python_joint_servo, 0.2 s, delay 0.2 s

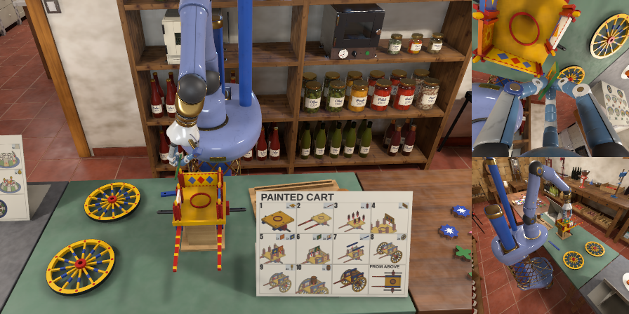R joints -2 11 -4 117 -17 57 100, 418 -71 283, -7 -26 -96, 0 -97 26, 1, tips 0 -13 146, 6 4 145, -5 4 146. Torso joints 595. Base. Camera 1283 94 937, -80 1 -60, 2 100 -2
arm.servo_j([-0.042, 0.198, -0.062, 2.050, -0.304, 0.988, 1.747])
arm.gripper.move(0.001)
arm.move_thumb(0.000, -0.013, 0.146)
arm.move_index(0.006, 0.004, 0.145)
arm.move_middle(-0.005, 0.004, 0.146)
torso.move(0.595)
base.move(0.000, 0.000, 0.000)

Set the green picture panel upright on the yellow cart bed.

arm.servo_j([-0.059, 0.226, -0.058, 2.081, -0.343, 0.933, 1.762])
arm.gripper.move(0.003)
arm.move_thumb(0.000, 0.002, 0.139)
arm.move_index(-0.011, -0.006, 0.134)
arm.move_middle(0.012, -0.007, 0.133)
